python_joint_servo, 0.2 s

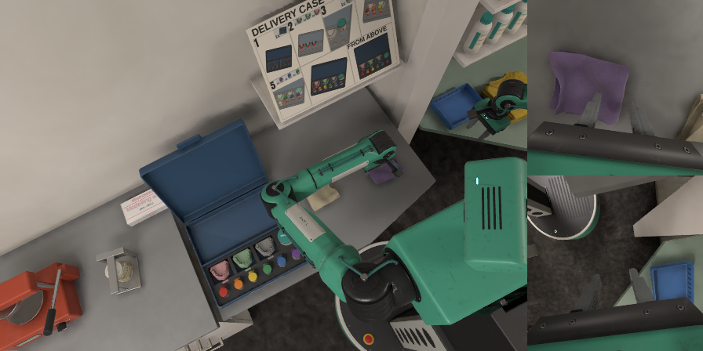R joints 74 90 -95 129 -97 69 -51, 376 -406 110, 0 14 -99, 100 0 0, 46. L joints 64 13 -91 103 63 -89 90, 447 -53 39, 2 0 -100, 0 100 0, 44. Torso joints 732. Base. Camera 56 383 1365, 39 -5 -92, -43 -89 -14
right.servo_j([1.295, 1.564, -1.655, 2.244, -1.695, 1.201, -0.893])
right.gripper.move(0.046)
left.servo_j([1.123, 0.226, -1.583, 1.799, 1.099, -1.555, 1.577])
left.gripper.move(0.044)
torso.move(0.732)
base.move(0.000, 0.000, 0.000)

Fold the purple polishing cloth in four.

left.servo_j([1.101, 0.226, -1.597, 1.780, 1.075, -1.535, 1.567])
